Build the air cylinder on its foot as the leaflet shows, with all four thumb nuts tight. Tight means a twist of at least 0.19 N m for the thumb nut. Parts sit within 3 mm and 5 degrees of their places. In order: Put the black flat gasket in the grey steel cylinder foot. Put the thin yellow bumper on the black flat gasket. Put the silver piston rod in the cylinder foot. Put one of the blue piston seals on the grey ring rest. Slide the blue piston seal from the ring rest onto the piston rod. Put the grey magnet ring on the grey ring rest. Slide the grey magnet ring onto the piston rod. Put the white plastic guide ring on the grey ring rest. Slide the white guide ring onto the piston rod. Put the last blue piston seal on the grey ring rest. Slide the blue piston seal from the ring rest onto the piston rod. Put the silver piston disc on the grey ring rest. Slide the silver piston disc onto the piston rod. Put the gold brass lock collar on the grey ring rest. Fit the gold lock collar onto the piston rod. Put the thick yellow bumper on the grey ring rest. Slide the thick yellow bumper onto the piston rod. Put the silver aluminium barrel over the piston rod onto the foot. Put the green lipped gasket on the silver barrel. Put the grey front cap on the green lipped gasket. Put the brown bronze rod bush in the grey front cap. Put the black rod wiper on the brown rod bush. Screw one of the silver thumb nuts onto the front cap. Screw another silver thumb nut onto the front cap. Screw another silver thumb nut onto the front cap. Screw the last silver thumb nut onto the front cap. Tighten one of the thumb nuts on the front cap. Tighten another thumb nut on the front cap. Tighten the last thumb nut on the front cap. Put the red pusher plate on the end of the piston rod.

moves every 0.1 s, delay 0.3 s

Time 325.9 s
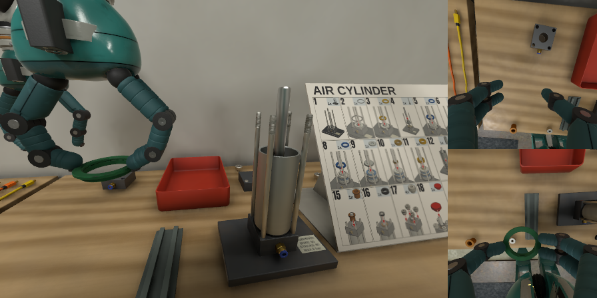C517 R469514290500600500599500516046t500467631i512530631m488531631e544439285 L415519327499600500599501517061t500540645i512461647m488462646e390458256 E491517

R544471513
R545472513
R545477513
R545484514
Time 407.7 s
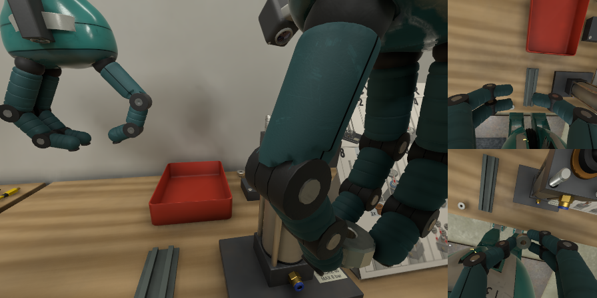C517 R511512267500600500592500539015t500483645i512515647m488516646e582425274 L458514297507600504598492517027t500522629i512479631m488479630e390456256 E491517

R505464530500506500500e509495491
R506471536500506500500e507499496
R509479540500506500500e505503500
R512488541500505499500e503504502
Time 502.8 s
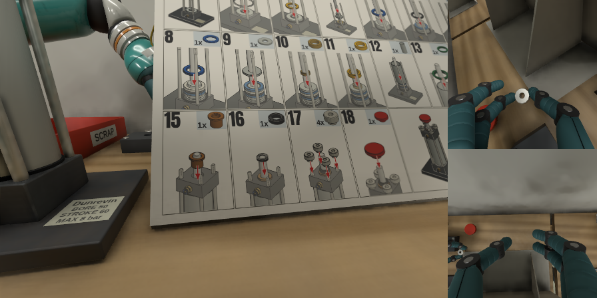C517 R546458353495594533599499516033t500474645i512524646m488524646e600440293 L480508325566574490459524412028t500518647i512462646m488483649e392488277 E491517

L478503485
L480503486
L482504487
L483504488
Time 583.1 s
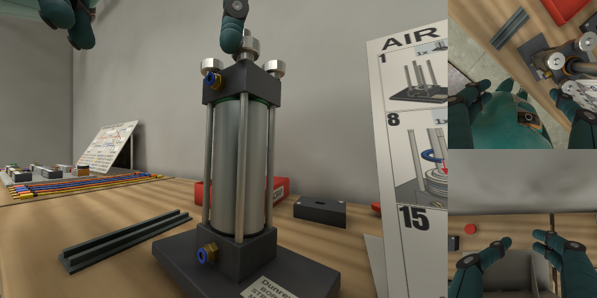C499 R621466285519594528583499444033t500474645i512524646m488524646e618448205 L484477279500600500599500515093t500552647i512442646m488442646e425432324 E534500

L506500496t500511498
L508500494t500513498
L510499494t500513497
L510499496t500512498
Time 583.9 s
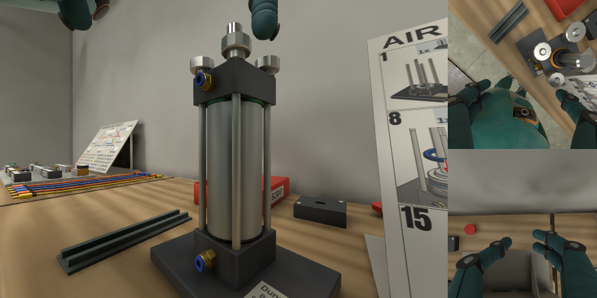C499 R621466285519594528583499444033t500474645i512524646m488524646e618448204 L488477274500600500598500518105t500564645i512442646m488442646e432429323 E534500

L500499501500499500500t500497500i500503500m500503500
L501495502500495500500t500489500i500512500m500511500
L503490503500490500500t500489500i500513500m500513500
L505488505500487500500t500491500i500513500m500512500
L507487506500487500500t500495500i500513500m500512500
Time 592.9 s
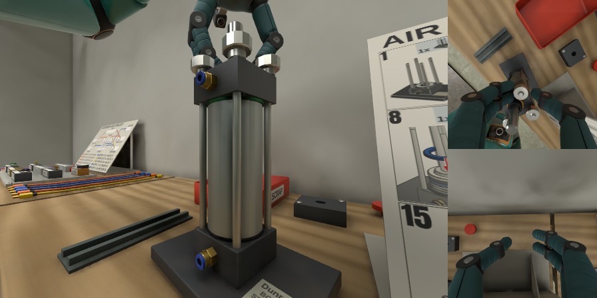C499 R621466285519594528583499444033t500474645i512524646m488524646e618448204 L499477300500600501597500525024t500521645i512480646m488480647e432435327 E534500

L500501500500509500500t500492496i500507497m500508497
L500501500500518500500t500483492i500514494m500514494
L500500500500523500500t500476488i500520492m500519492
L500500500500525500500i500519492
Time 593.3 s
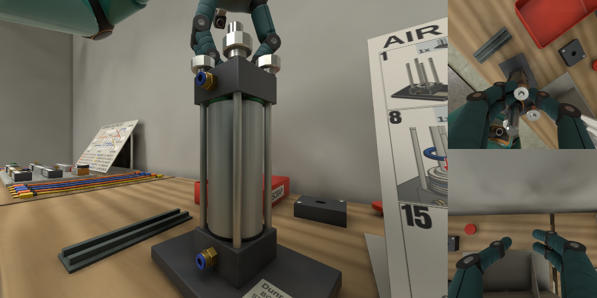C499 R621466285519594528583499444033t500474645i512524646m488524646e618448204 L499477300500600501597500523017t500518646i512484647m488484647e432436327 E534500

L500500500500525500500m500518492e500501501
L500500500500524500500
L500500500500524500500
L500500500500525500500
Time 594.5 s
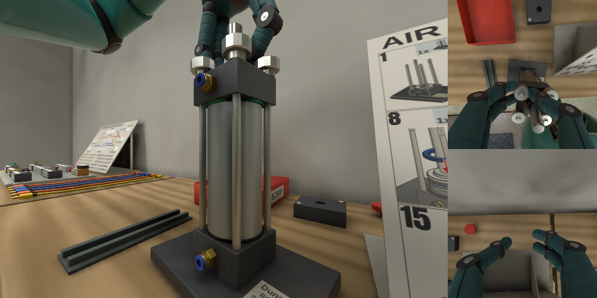C499 R621466285519594528583499444033t500474645i512524646m488524646e618448204 L499478299501600500568500427013t500516645i512486646m488486646e434442330 E534500

hold
hold
hold
Lt500479490i500517493m500516494
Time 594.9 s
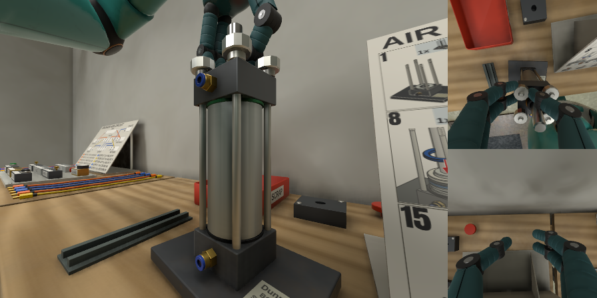C499 R621466285519594528583499444033t500474645i512524646m488524646e618448204 L499478299501600501567500426013t500516645i512486646m488486646e435441330 E534500

Lt500490496i500508497m500507497
L500500501t500501500i500499500m500499500
Lt500502500i500498500m500498500
Lt500502500i500497500m500497500
Lt500503500i500497500m500497500
Li500497500m500497500
hold
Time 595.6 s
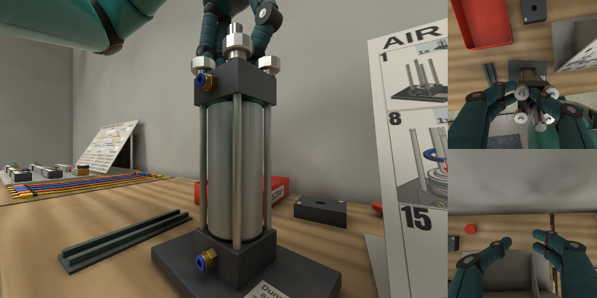C499 R621466285519594528583499444033t500474645i512524646m488524646e618448204 L499478299501600501567500426019t500519645i512483646m488483646e435441330 E534500

Li500498500m500498500
Li500498500m500498500
hold
L500497500
L500493499
L500490498
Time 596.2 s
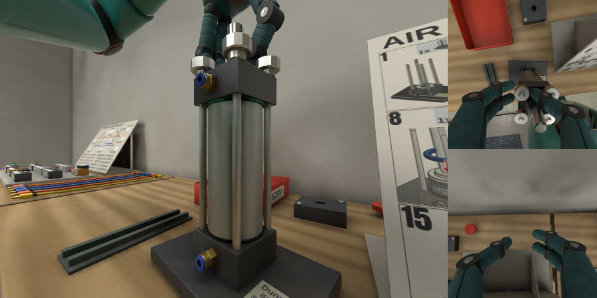C499 R621466285519594528583499444033t500474645i512524646m488524646e618448204 L499478299501600501567500426025t500521645i512479646m488480646e434442330 E534500

L500488499t500501500
L500486500
L501485501m500499500
L501483501e502489495
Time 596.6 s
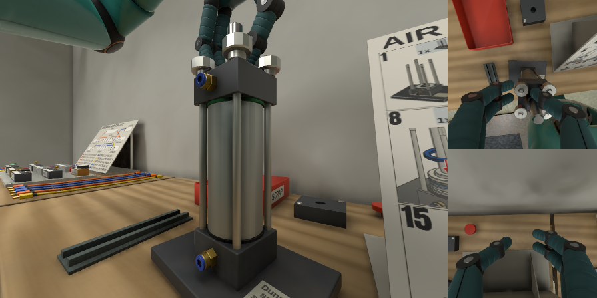C499 R621466285519594528583499444033t500474645i512524646m488524646e618448204 L499474299501600501567500426026t500522645i512479646m488479646e435440330 E534500

L501480501500499500500e499484492
L499478500500498500500e498485492
L497478499500498500500e498486492
L492482493500498500500e493486491
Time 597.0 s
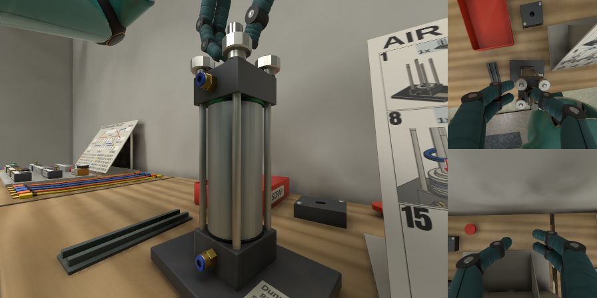C499 R621466285519594528583499444033t500474645i512524646m488524646e618448204 L499466299501600501567500426027t500522645i512479646m488478647e436435328 E534500

L486488486500498500500e488488491
L483500483500498500500
L484512484500498500500
L488521489500498500500
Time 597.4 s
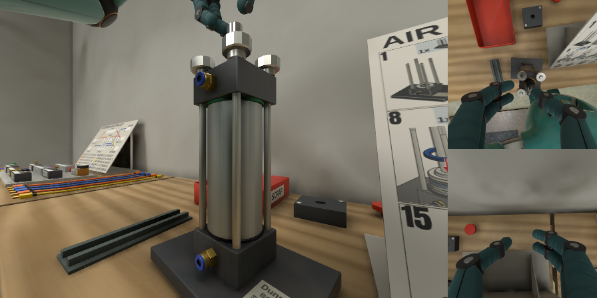C499 R621466285519594528583499444033t500474645i512524646m488524646e618448204 L496459296501600501569500428027t500522645i512479646m488478647e433430324 E534500

L492524493
L496523497499499500500
L499521499
L501514500
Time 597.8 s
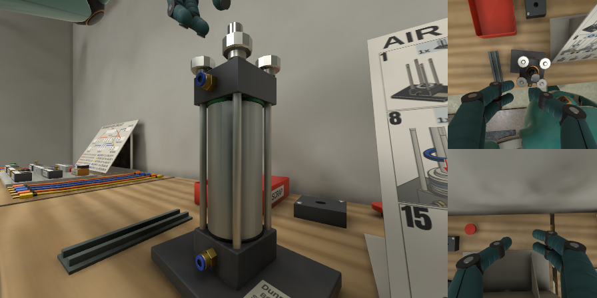C499 R621466285519594528583499444033t500474645i512524646m488524646e618448204 L490466291501600501571500430027t500522645i512479646m488478647e428432324 E534500

hold
L500500500
hold
hold
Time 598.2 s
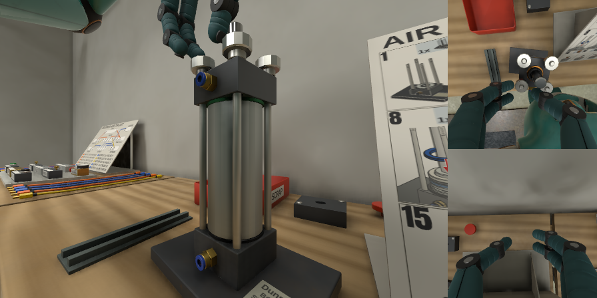C499 R621466285519594528583499444033t500474645i512524646m488524646e618448204 L490472291501600500572500430027t500522645i512479646m488478647e427434325 E534500

L501503501
L501506502500501501500
L501509502
L500510501e498501500
L500510501
L500508500
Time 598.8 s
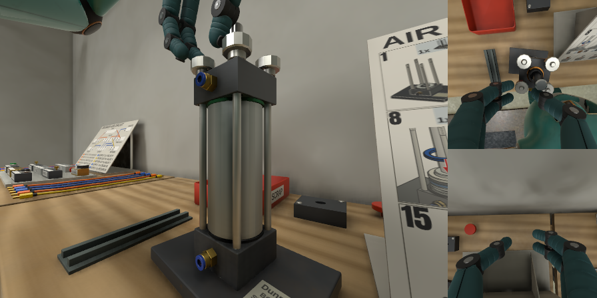C499 R621466285519594528583499444033t500474645i512524646m488524646e618448204 L490474291500600500571500430027t500522645i512479646m488478647e427435326 E534500

L500505500
hold
L500500500
hold
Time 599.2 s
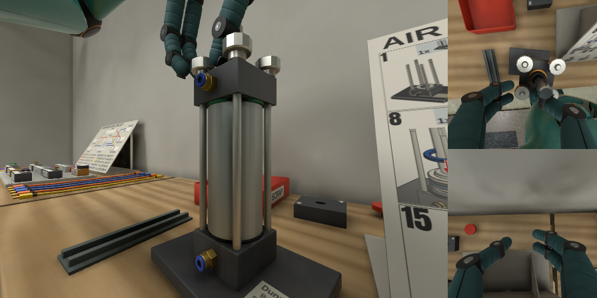C499 R621466285519594528583499444033t500474645i512524646m488524646e618448204 L490478291500600500571500430027t500522645i512479646m488478647e426436326 E534500

Lt500499500i500501500m500502500
Lt500491500i500504500m500510500
L501500500m500505500
Lt500496500i500505500m500505500
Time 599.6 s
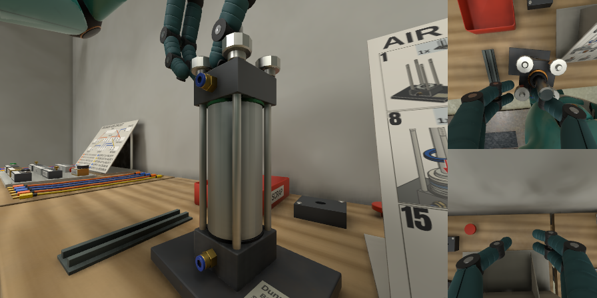C499 R621466285519594528583499444033t500474645i512524646m488524646e618448204 L490478291500600500571500430027t500522645i512479646m488478647e426436326 E534500

Lt500502500i500505500m500501500
L500499501500507500500
L500499500500517500500t500496499i500501500m500503499
L500500500500522500500t500485495i500507497m500510496
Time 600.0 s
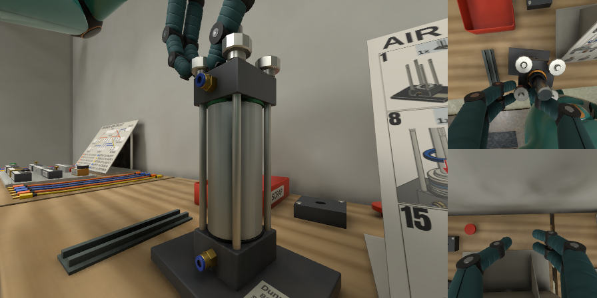C499 R621466285519594528583499444033t500474645i512524646m488524646e618448204 L491478291500600500571500430017t500518646i512483646m488483647e426436326 E534500

L500500500500524500500t500477490i500514494m500517493
L499500500500525500500t500477489i500516493m500519492e500502501
L499500501500524500500t500476487i500517492m500520491
L499500501500524500500t500476488
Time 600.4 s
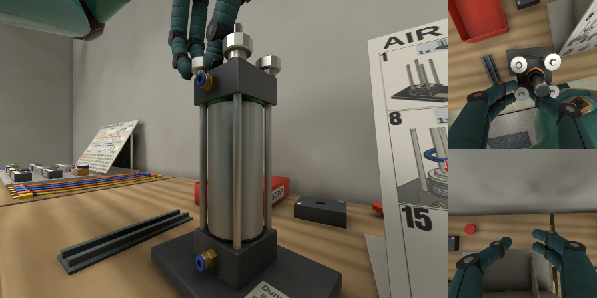C499 R621466285519594528583499444033t500474645i512524646m488524646e618448204 L491478291500600500551500414015t500517646i512486646m488484647e427437327 E534500

L499500501500524500500i500516493m500519492
L499499501500525500500
L499499501500525500500
L499499501500524500500e502502501
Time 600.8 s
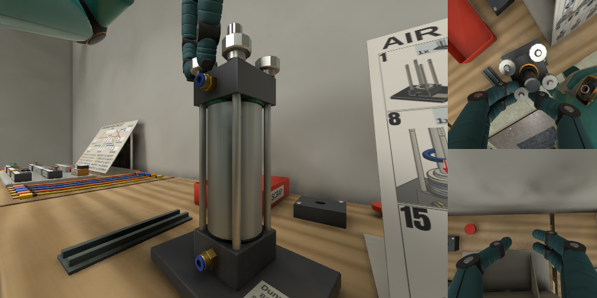C499 R621466285519594528583499444033t500474645i512524646m488524646e618448204 L490478291500600500517500401013t500516645i512487645m488485646e428439328 E534500

L499499502500524500500
L499499502500517500500
hold
hold
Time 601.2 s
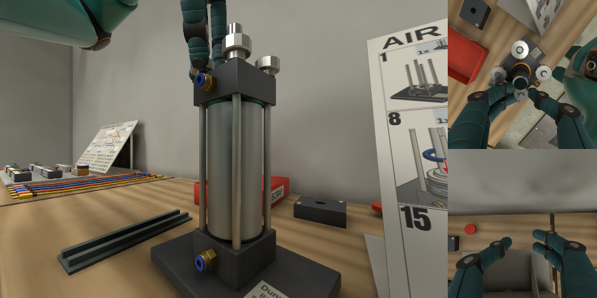C499 R621466285519594528583499444033t500474645i512524646m488524646e618448204 L490478291501600500480500402013t500516645i512487646m488485646e429441329 E534500

L500500500
hold
L500500501
hold
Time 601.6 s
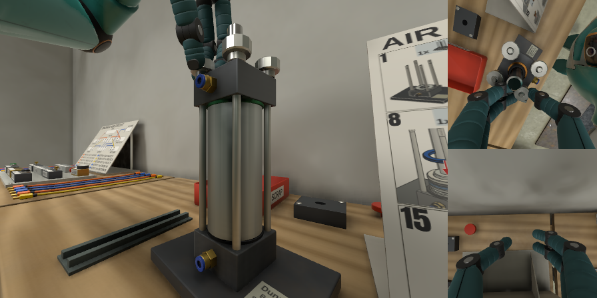C499 R621466285519594528583499444033t500474645i512524646m488524646e618448204 L490478291501600500470500405013t500516645i512487646m488486646e429441329 E534500

hold
L500500500
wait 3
L500500501t500485494i500510496m500511496
L500499502500497500500t500497499i500502499m500502499
L500499502500480500500t500501500i500499500m500499500
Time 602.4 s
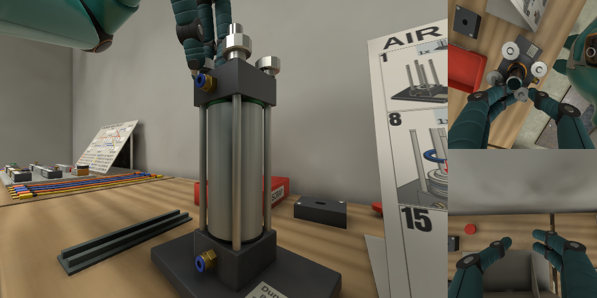C499 R621466285519594528583499444033t500474645i512524646m488524646e618448204 L490478291500600500471500404013t500516645i512487646m488486646e429441329 E534500

L500500502500462500500t500502500i500497500m500498500
L501500501500453500500t500502499i500496500m500497500e495490494
L501500500500452500500m500497500
L501499500500452500500
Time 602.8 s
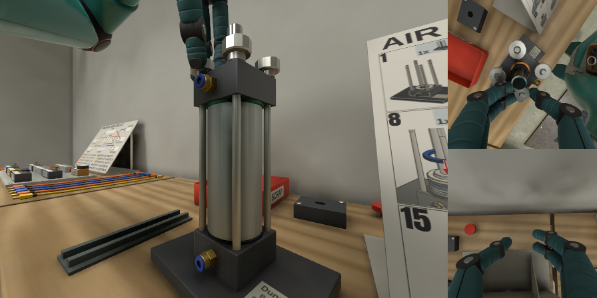C499 R621466285519594528583499444033t500474645i512524646m488524646e618448204 L490478292500600500499500400018t500520646i512485646m488484646e428440328 E534500

L500500500500455500500
L500500500500471500500i500499500m500499500
Li500498500m500499500
hold
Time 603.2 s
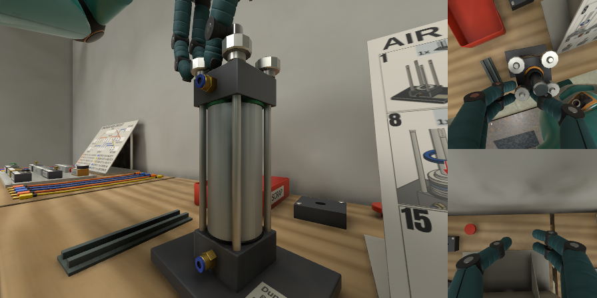C499 R621466285519594528583499444033t500474645i512524646m488524646e618448204 L491478292500600500564500423021t500520645i512483646m488481646e427437326 E534500

L501500500500500500500i500499501
hold
L500500500
Lt500497501i500504500m500504500
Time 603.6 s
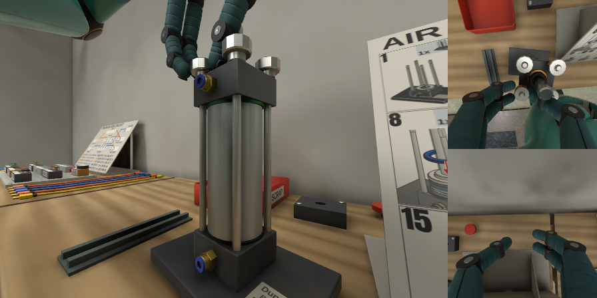C499 R621466285519594528583499444033t500474645i512524646m488524646e618448204 L491478291500600500571500430022t500520645i512481646m488481646e427436326 E534500

Li500505500m500505500
L499500500t500496500i500505500
Lt500499500i500502500m500501500
Lt500490496i500506497m500507497
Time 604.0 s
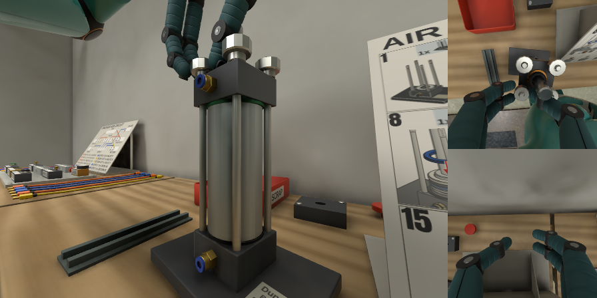C499 R621466285519594528583499444033t500474645i512524646m488524646e618448204 L491478291500600500571500430019t500519646i512483647m488483647e427436326 E534500

Lt500482492i500511495m500512495
L499500500500502500500t500481492i500512495m500513495
L499500500500510500500t500481491m500513495e499499499
L499499500500519500500t500479490i500513494m500515494
L499499500500524500500t500477489i500515494m500516493
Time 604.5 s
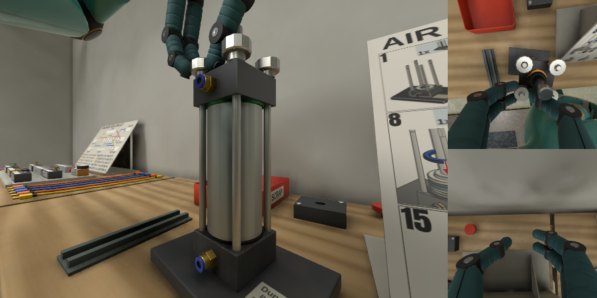C499 R621466285519594528583499444033t500474645i512524646m488524646e618448204 L490478291500600500571500429014t500517645i512486646m488485646e426436326 E534500

L499499500500525500500t500476488i500516493m500517493
L499499500500525500500
L499499501500525500500t500477488
L499499501500525500500e500502501
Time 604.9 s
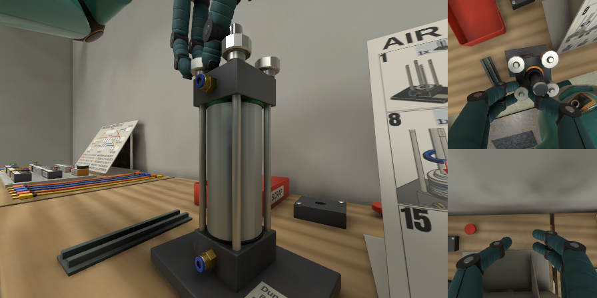C499 R621466285519594528583499444033t500474645i512524646m488524646e618448204 L490478291500600500545500411013t500516645i512487645m488486646e427437327 E534500

L499500501501525500500
L500500501501525500500
L500500501500525500500
L500500501500525500500
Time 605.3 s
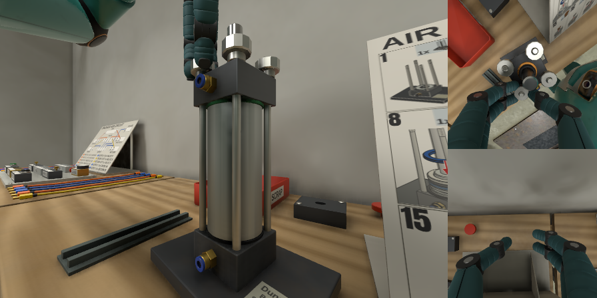C499 R621466285519594528583499444033t500474645i512524646m488524646e618448204 L490478291500600500510500400012t500516645i512486646m488487646e428439328 E534500

L500500501500523500500
L501499501500515500500
Li500518493m500514494
hold
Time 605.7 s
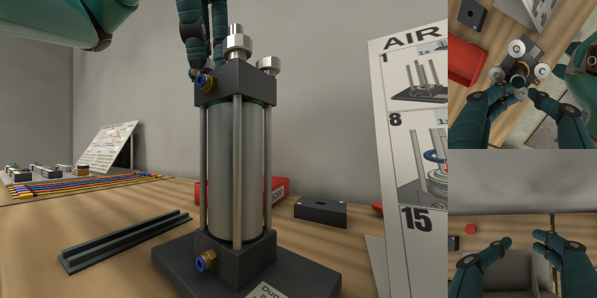C499 R621466285519594528583499444033t500474645i512524646m488524646e618448204 L490478291500600500475500403013t500516645i512485646m488487645e429441329 E534500

hold
L500500500500500500500
hold
hold
hold
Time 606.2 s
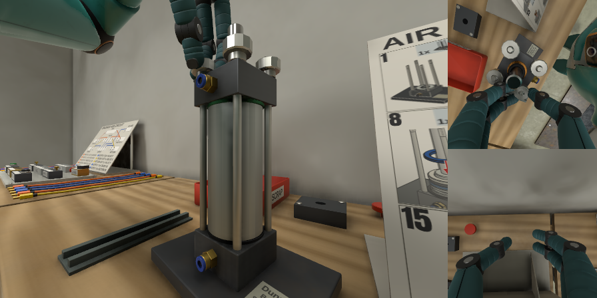C499 R621466285519594528583499444033t500474645i512524646m488524646e618448204 L490478291500600500471500404013t500516645i512485646m488487645e430441329 E534500

L500500500500500500500
hold
hold
hold
Lt500484493i500514495m500510496
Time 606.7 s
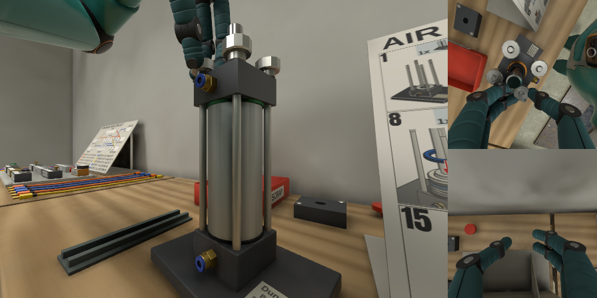C499 R621466285519594528583499444033t500474645i512524646m488524646e618448204 L490478291500600500473501404013t500516645i512485646m488487646e430441329 E534500

L501499501500502500500t500495498i500504499m500503499
L501498501500503500500t500501500i500499500m500499500
Lt500502500i500498500m500498500
Lt500502500i500497500m500496500
L501500500500501500500t500502500i500497500
L501500500m500497500
